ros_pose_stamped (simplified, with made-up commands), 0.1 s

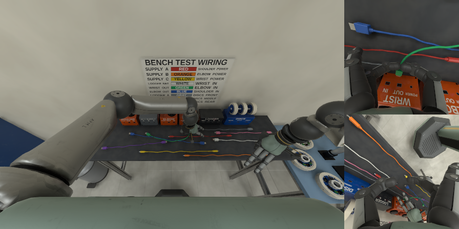R 344 -404 155, 5 17 -98, -81 58 6, 19, tips 0 -19 129, 23 100 131, 0 17 131, -23 100 131. L 512 -114 33, 18 -10 -98, 0 99 -10, 0, tips 0 6 128, 23 -87 140, 0 -9 130, -23 -93 137. Base. Head 0 51. Camera 131 -3 707, 63 0 -78, 0 -100 0
right_pose: {position: {x: 0.3439, y: -0.4036, z: 0.1548}, orientation: {x: -0.452, y: 0.888, z: 0.064, w: 0.060}}
right_gripper: {position: 0.0187}
right_thumb: {thumb_x: 0.0000, thumb_y: -0.0190, thumb_z: 0.1286}
right_index: {index_x: 0.0230, index_y: 0.1003, index_z: 0.1313}
right_middle: {middle_x: 0.0000, middle_y: 0.0174, middle_z: 0.1307}
right_ring: {ring_x: -0.0230, ring_y: 0.1003, ring_z: 0.1313}
left_pose: {position: {x: 0.5121, y: -0.1137, z: 0.0329}, orientation: {x: -0.004, y: 0.995, z: -0.051, w: 0.091}}
left_gripper: {position: 0.0000}
left_thumb: {thumb_x: 0.0000, thumb_y: 0.0058, thumb_z: 0.1285}
left_index: {index_x: 0.0230, index_y: -0.0873, index_z: 0.1403}
left_middle: {middle_x: 0.0000, middle_y: -0.0086, middle_z: 0.1300}
left_ring: {ring_x: -0.0230, ring_y: -0.0934, ring_z: 0.1367}
base: {forward: 0.0000, left: 0.0000, turn_left: 0.000}
head: {pan: 0.002, tilt: 0.890}

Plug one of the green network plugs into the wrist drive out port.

right_gripper: {position: 0.0190}
right_thumb: {thumb_x: 0.0000, thumb_y: -0.0186, thumb_z: 0.1280}
right_index: {index_x: 0.0230, index_y: 0.1039, index_z: 0.1281}
right_middle: {middle_x: 0.0000, middle_y: 0.0177, middle_z: 0.1309}
right_ring: {ring_x: -0.0230, ring_y: 0.1039, ring_z: 0.1281}
left_pose: {position: {x: 0.5153, y: -0.1129, z: 0.0330}, orientation: {x: -0.004, y: 0.993, z: -0.059, w: 0.099}}
left_thumb: {thumb_x: 0.0000, thumb_y: 0.0035, thumb_z: 0.1272}
left_index: {index_x: 0.0230, index_y: -0.0869, index_z: 0.1405}
left_middle: {middle_x: 0.0000, middle_y: -0.0042, middle_z: 0.1276}
left_ring: {ring_x: -0.0230, ring_y: -0.0894, ring_z: 0.1387}
base: {forward: -0.0001, left: -0.0002, turn_left: 0.000}
head: {pan: 0.003, tilt: 0.888}
